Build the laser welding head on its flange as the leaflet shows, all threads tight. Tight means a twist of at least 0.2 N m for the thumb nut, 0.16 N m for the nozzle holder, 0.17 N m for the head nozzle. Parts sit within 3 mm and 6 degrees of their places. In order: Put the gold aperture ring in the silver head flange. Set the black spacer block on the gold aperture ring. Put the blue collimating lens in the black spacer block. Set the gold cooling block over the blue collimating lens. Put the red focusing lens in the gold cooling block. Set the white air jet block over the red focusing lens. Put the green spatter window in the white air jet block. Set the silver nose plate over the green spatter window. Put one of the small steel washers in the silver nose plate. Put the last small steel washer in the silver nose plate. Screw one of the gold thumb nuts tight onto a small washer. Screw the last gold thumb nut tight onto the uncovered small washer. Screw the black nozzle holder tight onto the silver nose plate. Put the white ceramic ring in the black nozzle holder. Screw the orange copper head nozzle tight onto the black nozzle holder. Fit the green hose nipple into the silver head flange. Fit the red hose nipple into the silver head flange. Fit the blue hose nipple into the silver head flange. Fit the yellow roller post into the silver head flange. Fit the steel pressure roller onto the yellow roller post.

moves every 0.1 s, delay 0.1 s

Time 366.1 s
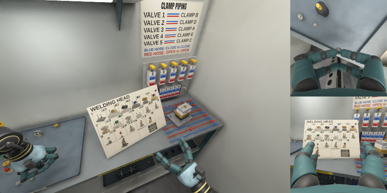C538 R529615301449493586586500551111t519434631i519566631m481566631r481434631e594605188 L396627288500600500565500576005t519510608i519489609m481494609r481506609e381537222

L514490505500498500500
L512492505500498500500
L510494504
L507496503
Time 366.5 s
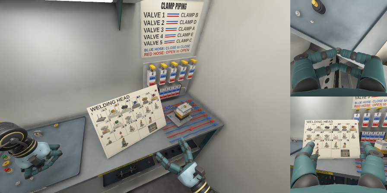C538 R529615301449493586586500551111t519434631i519566631m481566631r481434631e594605188 L400624290500600500564500577005t519510608i519489609m481494609r481506609e380538223

L505497502
hold
hold
hold
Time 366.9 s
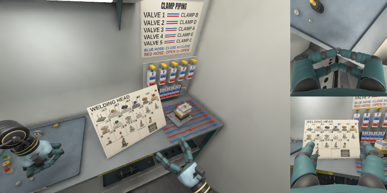C538 R529615301449493586586500551111t519434631i519566631m481566631r481434631e594605188 L401624290500600500564500577005t519510608i519489609m481494609r481506609e380538224

hold
L502498500
L504497500500499500500
L507496501
L509494502
L512492503
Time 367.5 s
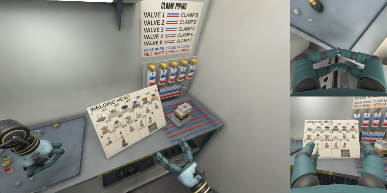C538 R529615301449493586586500551111t519434631i519566631m481566631r481434631e594605188 L402623290500600500563500578005t519510608i519489609m481494609r481506609e380538224

L515490504
L517489504
L517488504500499500500
L518487503
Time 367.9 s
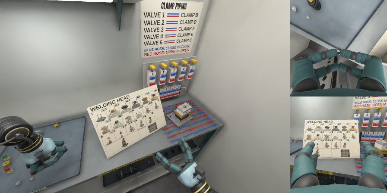C538 R529615301449493586586500551111t519434631i519566631m481566631r481434631e594605188 L406620292500600500563500578005t519510608i519489609m481494609r481506609e379539226

L518487503e497507505
L519487503500499499500
L518487504
L518487504500499500500
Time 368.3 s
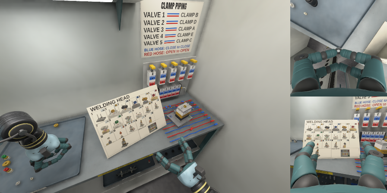C538 R529615301449493586586500551111t519434631i519566631m481566631r481434631e594605188 L411616293500600500562500578005t519510608i519489609m481494609r481506609e378540228

L519487504500499500500
L519487504t500497499i500506495
L519487505
L518487506500499500500
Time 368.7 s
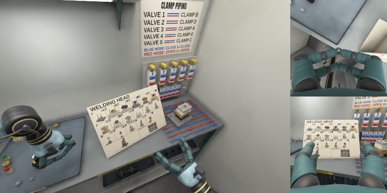C538 R529615301449493586586500551111t519434631i519566631m481566631r481434631e594605188 L417612294500600500561500579005t519510608i519489608m481494609r481506609e377542232

L518487506
L518487505500499499500
L518487505
L518487504
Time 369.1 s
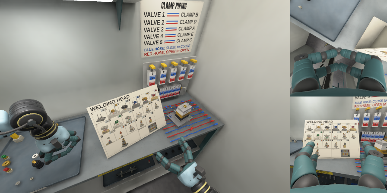C538 R529615301449493586586500551111t519434631i519566631m481566631r481434631e594605188 L423607296500600500560500580005t519511609i519490607m481494609r481506609e376544237

L518488504500499500500
L519489504
L519491504t500496497i500505498
L520493504500499500500
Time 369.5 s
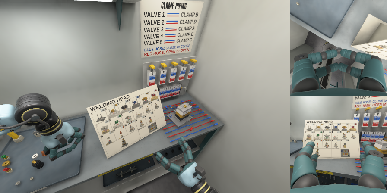C538 R529615301449493586586500551111t519434631i519566631m481566631r481434631e594605188 L428604298500600500560500580005t519511609i519490607m481494609r481506609e376547244

L520494504
L521496505
L521497506500499500500
L521498507
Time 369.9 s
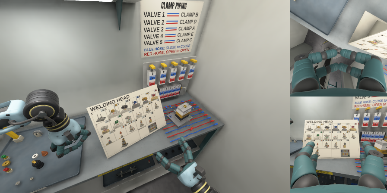C538 R529615301449493586586500551111t519434631i519566631m481566631r481434631e594605188 L435602299500600500559500581005t519511609i519490608m481494609r481506609e376552252

L521498507
L521498507500499499500
L521498507
L522498507e509512529
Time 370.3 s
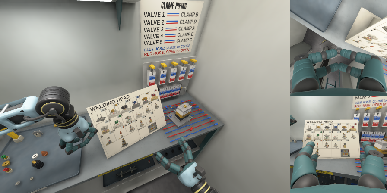C538 R529615301449493586586500551111t519434631i519566631m481566631r481434631e594605188 L441602302500600500558500581005t519511609i519490608m481494609r481506609e378556261

L522498507501499500500
L522498507
L522498507
L521499507500499500500
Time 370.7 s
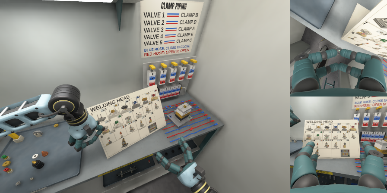C538 R529615301449493586586500551111t519434631i519566631m481566631r481434631e594605188 L448602304500600500557500582005t519511609i519490608m481494609r481506609e381561270

L521499507
L521499507
L521498507
L521498507501499500500
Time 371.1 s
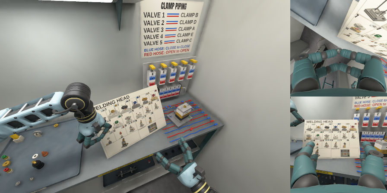C538 R529615301449493586586500551111t519434631i519566631m481566631r481434631e594605188 L454602307500600500557500582005t519511609i519490608m481494609r481506609e386565278

L521498507
L521498506
L521498505500499499500
L516498503
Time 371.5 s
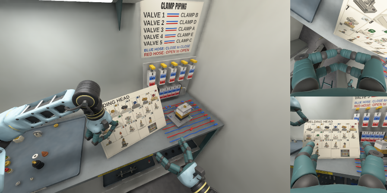C538 R529615301449493586586500551111t519434631i519566631m481566631r481434631e594605187 L461601309500600500556500583005t519511609i519490608m481494609r481506609e392567285

hold
hold
hold
hold
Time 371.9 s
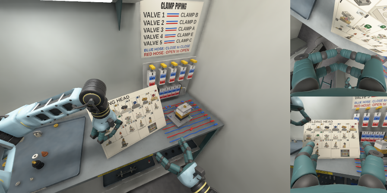C538 R529615301449493586586500551111t519434631i519566631m481566631r481434631e594605187 L463601310500600500556499583005t519511609i519490608m481494609r481506609e393568287

hold
hold
L499500499
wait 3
L500499499500500501500
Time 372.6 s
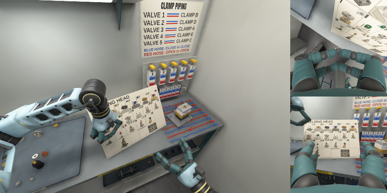C538 R529615301449493586586500551111t519434631i519566631m481566631r481434631e594605188 L463601310501600500556499583005t519511609i519490608m481494609r481506609e393568287

hold
hold
hold
L501500499
L502500500
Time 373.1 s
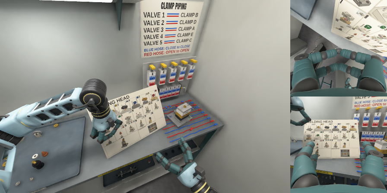C538 R529615301449493586586500551111t519434631i519566631m481566631r481434631e594605187 L463601310500600500556500583005t519511609i519490608m481494609r481506609e394568287

L504501501e502497503
L507501502
L509501503e505495507
L511501503
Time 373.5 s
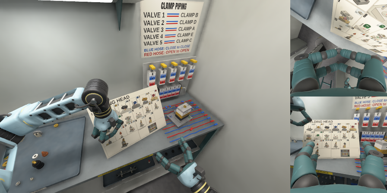C538 R529615301449493586586500551111t519434631i519566631m481566631r481434631e594605188 L465601311500600500556500583005t519511609i519490608m481494609r481506609e395567289

L512501504t500495497
L513501504501499500500
L513501505e510497509
L513502505
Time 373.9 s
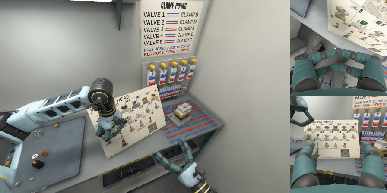C538 R529615301449493586586500551111t519434631i519566631m481566631r481434631e594605187 L468602312499600501555500583005t519510609i519489609m481494609r481506609e398567292

L513502504500499499500e509493509
Re500502500 L513502504
L514501504
L514500504
